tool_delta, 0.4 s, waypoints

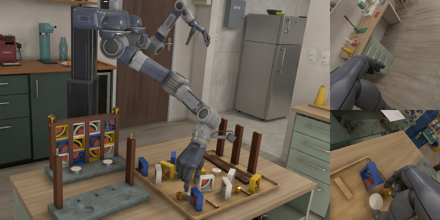R 130 549 992, 0 100 0, -54 0 -84, 32, tips 15 14 124, 15 79 125, 6 43 75, -10 40 66, -21 39 59. L 200 160 1934, 0 100 0, -100 0 9, 96, tips 15 12 123, 21 -106 124, 4 -106 125, -13 -107 122, -28 -104 102. Base. Camera 604, 2 28 96, 100 -7 0

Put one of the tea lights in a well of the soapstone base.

R499499527500500500494t500503500i500497500m500500499r500500499l499499499 L500500500t500500500 B500500500
